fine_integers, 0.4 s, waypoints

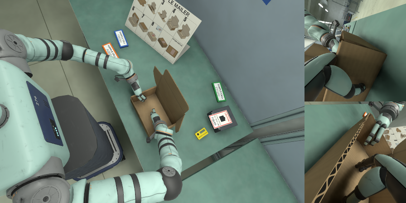R 452 -92 11, 19 1 -98, 13 99 4, 81, tips 10 -11 102, 17 87 105, 2 88 104. L 445 61 30, 39 -25 -89, 9 97 -24, 19, tips 12 -26 103, 17 -66 106, 2 -48 98. Base. Camera 231 -233 971, 25 24 -94, 89 -44 12
45236,-9201,1073,2024,29473,345,8060,985,-1092,10238,1668,8737,10478,231,8771,10447,44453,6057,3042,546,27115,-3512,1854,1233,-2575,10347,1740,-6609,10579,182,-4769,9759,0,0,0

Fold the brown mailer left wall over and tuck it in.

45313,-9374,0,2000,29589,214,8060,1282,-836,10364,1817,8614,10518,308,8704,10546,44527,6066,1698,497,26872,-3457,354,1751,-4164,9786,1744,-6587,10578,403,-3807,9127,3,-5,-1
